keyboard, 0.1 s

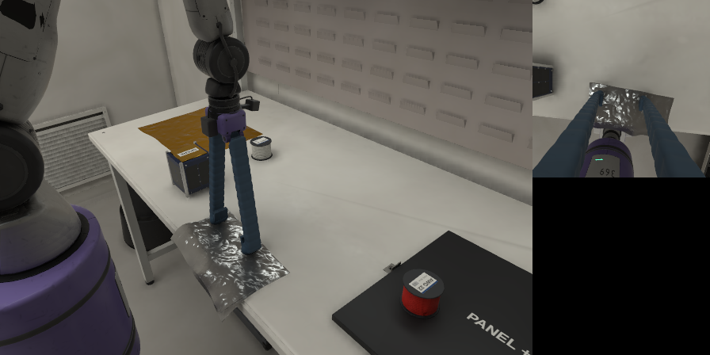R -115 602 755, -4 100 -3, 60 0 -80, 120. Camera 626, -3 52 85, 100 6 0

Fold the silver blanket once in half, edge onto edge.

> d16 w12 x1
